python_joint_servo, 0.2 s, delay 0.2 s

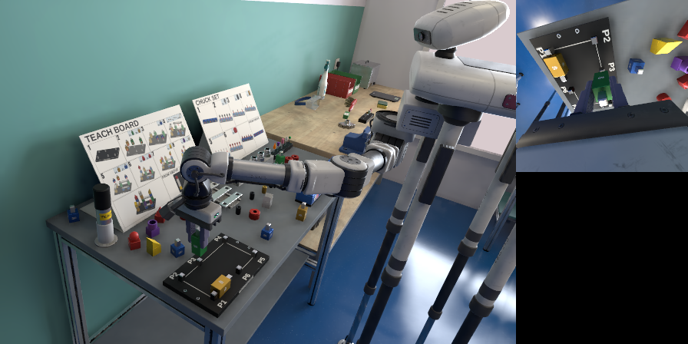R joints -81 95 90 55 82 96 124, 638 516 986, -2 -8 -100, 99 -16 -1, 28. Torso joints 676. Base. Camera 304 1162 1579, 26 -85 -47, -93 -35 12
arm.servo_j([-1.409, 1.656, 1.565, 0.965, 1.437, 1.676, 2.165])
arm.gripper.move(0.028)
torso.move(0.676)
base.move(0.000, 0.000, 0.000)

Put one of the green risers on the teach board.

arm.servo_j([-1.470, 1.654, 1.582, 1.111, 1.491, 1.597, 2.088])
arm.gripper.move(0.000)
